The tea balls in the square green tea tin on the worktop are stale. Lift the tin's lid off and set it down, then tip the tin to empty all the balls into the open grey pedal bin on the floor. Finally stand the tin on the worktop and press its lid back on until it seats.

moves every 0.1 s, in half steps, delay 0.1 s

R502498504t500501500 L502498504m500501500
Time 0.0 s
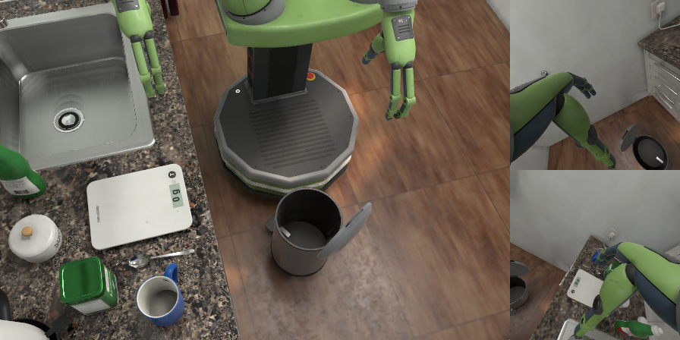C561 R457654393500600500526500403118t515472641i523610644m506610644e461580509 L566669393500600500474500597118t515527641i523390644m506390644e603583499

R498498490498500500500i500499500 L492504504500502504500t500498501i500501500
R494498468496498500500t500510504i500492501m500494500 L480512506500504512500t500494502i500505501m500502500
R487498434494496500500t500505502i500498500m500497500 L458526507498510522500t500496502i500505500m500505500
R481500404492496498500i500496500m500495500 L442538509498514532500t500493502i500506500m500505500
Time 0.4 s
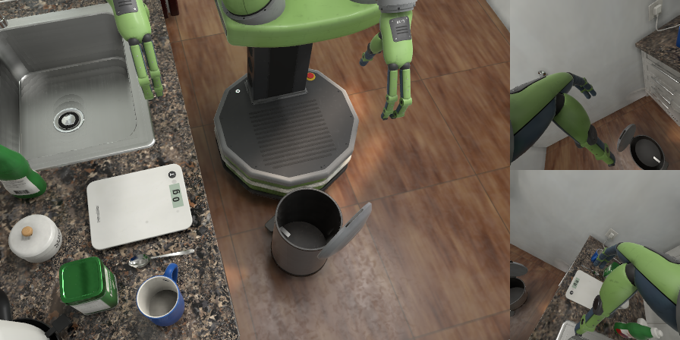C561 R456654390500600499527499404114t515478643i523605644m506607644e460580508 L564670393497600500475499597116t515524642i523393644m506391644e603583499

R475506382490496498500t500506501i500498500m500499500 L428546511498516540500t500489503i500508500m500506500
R472512372488496498500t500513503i499492501m500496500 L424550511497514546500t500501500i500499500m500501500
R468518370488496498500t500499500i500499500m500499500 L424550513497512548500t500502499i500499500m500501500
R466524370486496498500t500493498m500499500 L426550513497510550500t500506498i500497499m500499500
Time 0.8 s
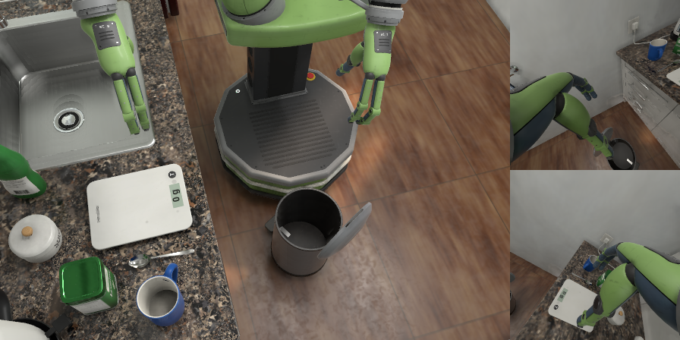C561 R452656370502600494529494404100t515487645i523600645m506604644e456583492 L550678394475597500484496599107t515519644i523397644m506397644e605584497

R464530372486496498500 L430548511497506550500m500499500
R464538374486498498500 L434548511497504550500i500499500
R461546378486500496500 L438546511495500550500
R459552382486500496500 L440544511495498550500
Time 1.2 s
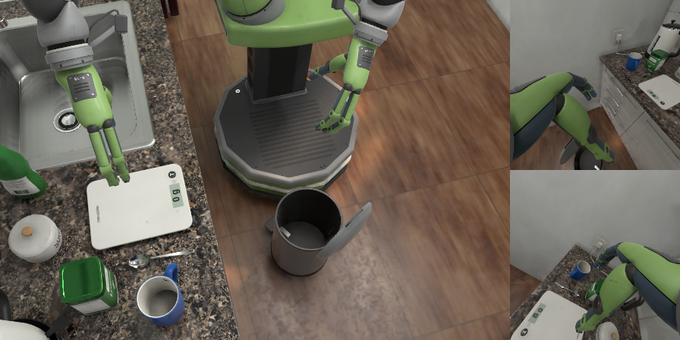C561 R446660351503599488531488406110t515479643i523603644m506604644e451590472 L539685396452588501489493599111t515522643i523396644m506396644e608587492

R455558385484502496500 L444542511493496550500
R451564389484502496500 L446540511493492550500
R449570395484504496500 L450540511493490550500
R445576401486506496500 L454538511493486548500
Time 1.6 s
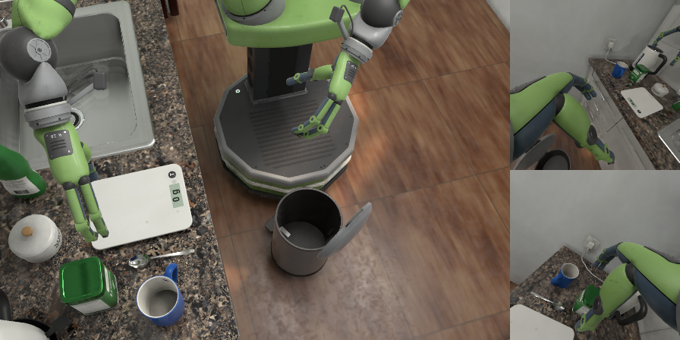C561 R437672328506598480530479407110t515478643i523603644m506604644e446602455 L526692397427568497489493599112t515523643i523396644m506396644e607591485

R445578413486506496500 L460534512491484546500
R449574425488506496500 L464532514489480544500
R457562445490506496500 L466528514489478544500
R466546460492506498500 L468526514487476542500e447546447
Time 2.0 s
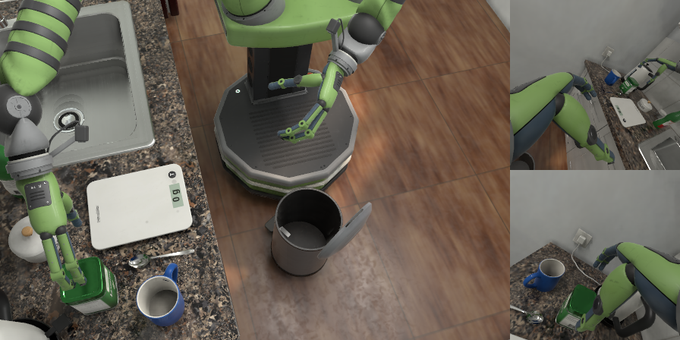C561 R429683314507596474527473407110t515478643i523603644m506604644e440618441 L519696398414549488483493598112t515523643i523396644m506396644e602596476

R480528476 L472524512488474540500e441550447
R490512490496502500500 L476522512484470538500
L480520512484468534500
L484516512482466532500
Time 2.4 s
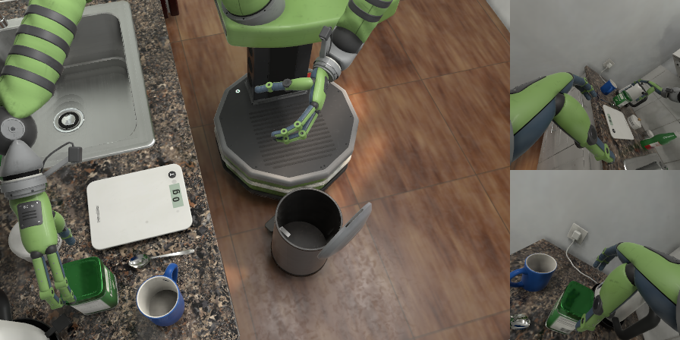C561 R424690308508595471524470408110t515478643i523603644m506604644e437626437 L513700399408524470468495594112t515523643i523396644m506396644e593604468

L488512510482466526500
L490508510482468522500
L494506508484474516500
L496502508486480512500
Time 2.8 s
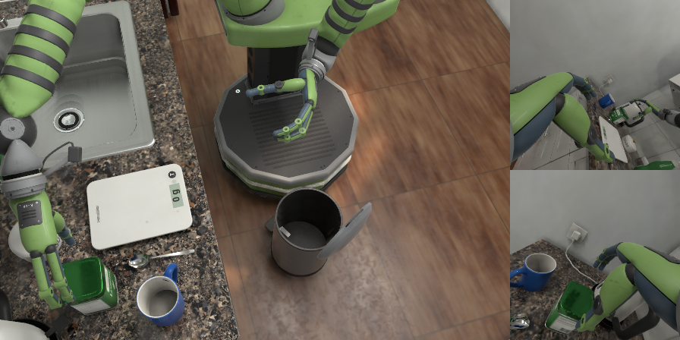C561 R424690308508595470524469408110t515478643i523603644m506604644e437626437 L511701399413507451451498587112t515523643i523396644m506396644e582613462

L500502506490488508500
hold
hold
hold
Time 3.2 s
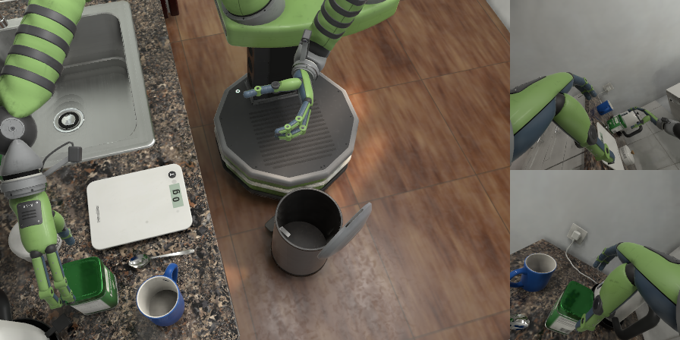C561 R424690308508595470524469408110t515478643i523603644m506604644e437626437 L511701400417500445445500583112t515523643i523396644m506396644e577618459

hold
hold
R502496504 L502496502
R504494504 L502494502
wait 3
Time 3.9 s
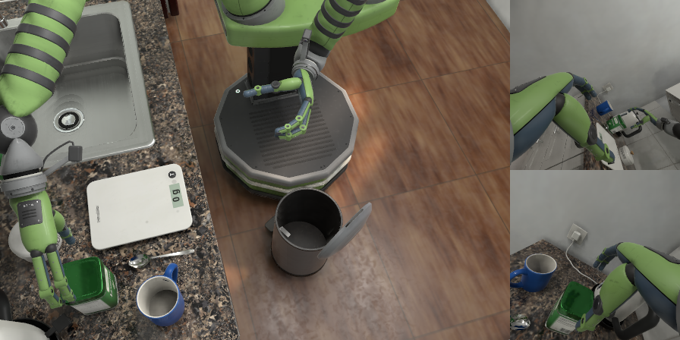C561 R424690308508595470524469408110t515478643i523603644m506604644e437625437 L511701400417500445445500583112t515523643i523396644m506396644e577618459

hold
R504520502
R506544500500498500500
R508572498
R510582496500496500500
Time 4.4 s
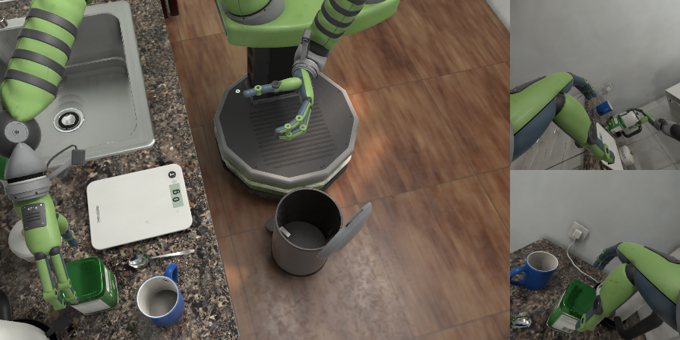C561 R425694308508595470524469408110t515478643i523603644m506604644e437626437 L511701400417500445445500583112t515523643i523396644m506396644e577618459

R508576498
R504558502
R502534504
hold
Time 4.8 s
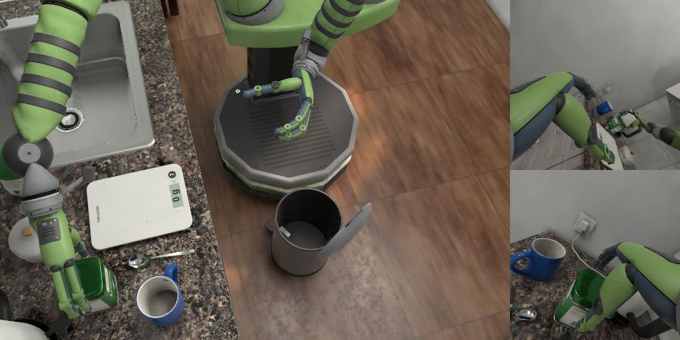C561 R426706307509595471526469408110t515478643i523603644m506604644e434633434 L511701399417500445445500583112t515523643i523396644m506396644e577618459

hold
Rt500503500i500498500m500497500
Rt500506500i500496500m500495500
R502496502m500495500
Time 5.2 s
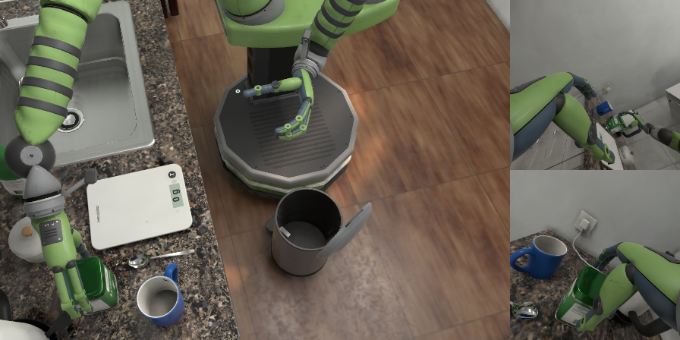C561 R426708307508595471526469408107t515480643i523602644m506602644e433634434 L511701400417500445445500583112t515523643i523396644m506396644e577618459

Rt500504503i500496500m500495500
Rt500505501i500496500m500495500
Rt500507499i500496500m500495500
Ri500496500m500495500
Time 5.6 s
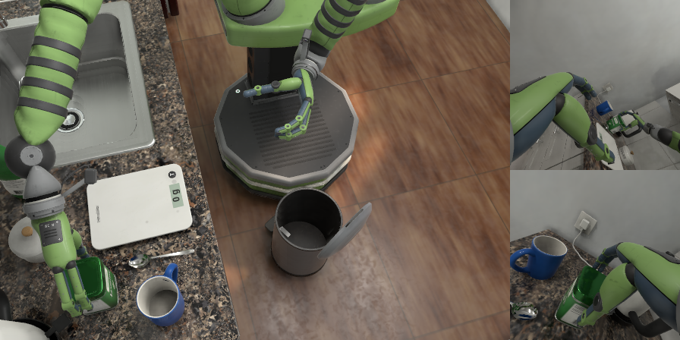C561 R426708307509595471526469408093t515488645i523596644m506595644e433634434 L511701400417500445445500583112t515523643i523396644m506396644e577618459

Ri500496500m500495500
Ri500496500m500495500
Ri500496500m500495500
Rt500502501i500501500m500499500
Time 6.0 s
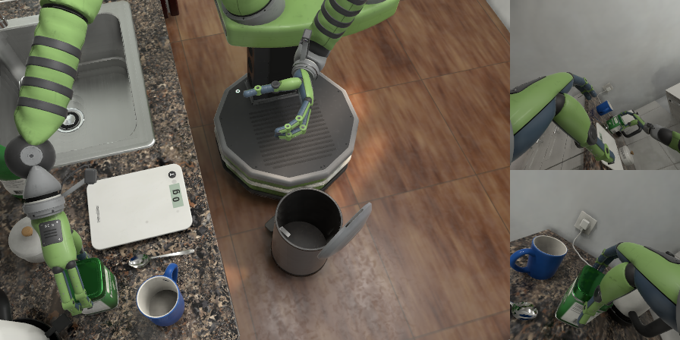C561 R426708307509595471526469408093t515485642i523593644m506592644e433634434 L511701400417500445445500583112t515523643i523396644m506396644e577618459

Rt500514507i500492500m500494499
Rt500526508i499484499m500490498
Rt500532506i499478498m500486498
R502492504m500486498
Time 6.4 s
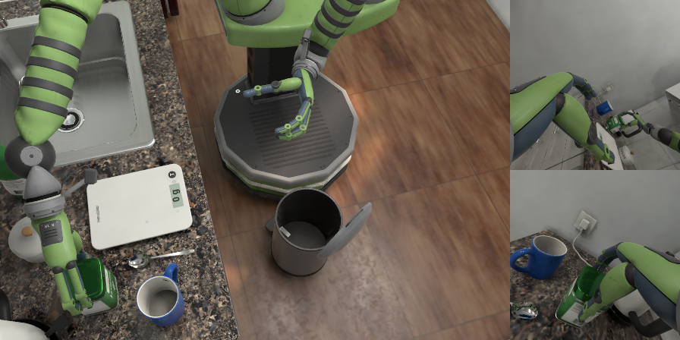C561 R426708307509595470526469408083t515493647i523591644m506592644e433634434 L511701399417500445445500583112t515523643i523396644m506396644e577618459

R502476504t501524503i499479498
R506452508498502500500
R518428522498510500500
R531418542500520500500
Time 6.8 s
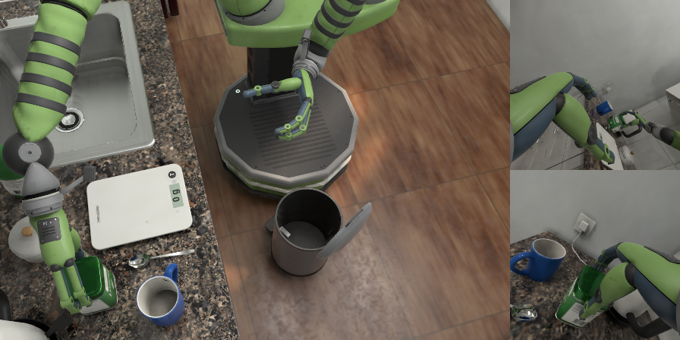C561 R426704307508595470525469408081t514495648i523591644m506591644e434632435 L511701399417500445445500583112t515523643i523396644m506396644e577618459

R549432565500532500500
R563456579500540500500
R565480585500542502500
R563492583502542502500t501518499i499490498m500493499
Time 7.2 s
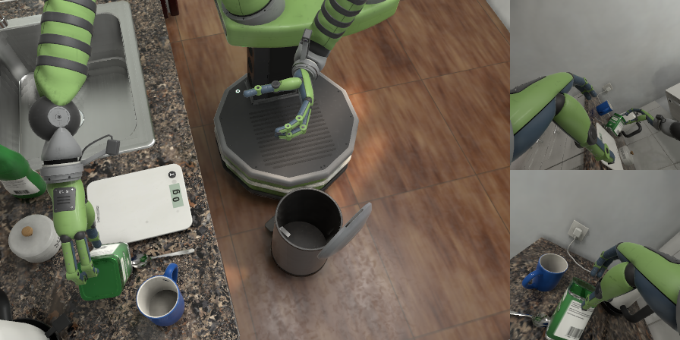C561 R433694315504595469511469406054t515510650i522576643m506581642e439615444 L511701400417500445445500583112t515523643i523396644m506396644e577618459

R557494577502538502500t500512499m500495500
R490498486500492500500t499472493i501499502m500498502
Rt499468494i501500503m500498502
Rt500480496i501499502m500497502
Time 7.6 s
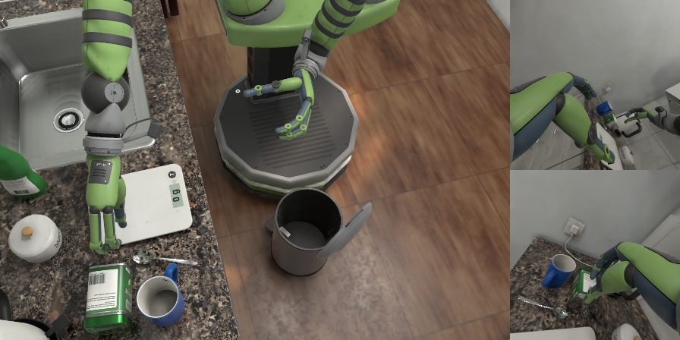C561 R442693326498595469494469405049t515508648i522568643m506575643e451601451 L511701400417500445445500583112t515523643i523396644m506396644e577618459

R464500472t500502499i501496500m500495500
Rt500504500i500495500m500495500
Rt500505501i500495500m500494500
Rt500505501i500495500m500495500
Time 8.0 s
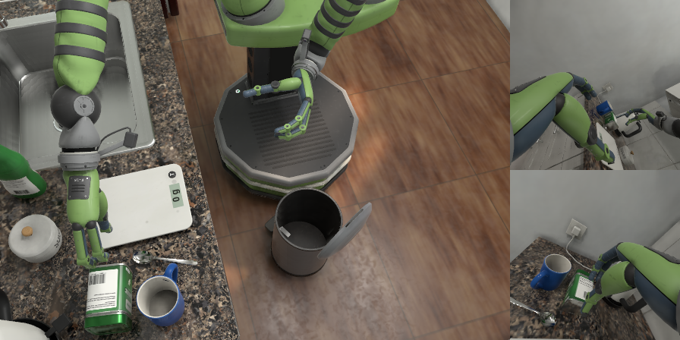C561 R437694320501595469503469405050t515501645i523563644m506569644e443609448 L511701400417500445445500583112t515523643i523396644m506396644e577618459

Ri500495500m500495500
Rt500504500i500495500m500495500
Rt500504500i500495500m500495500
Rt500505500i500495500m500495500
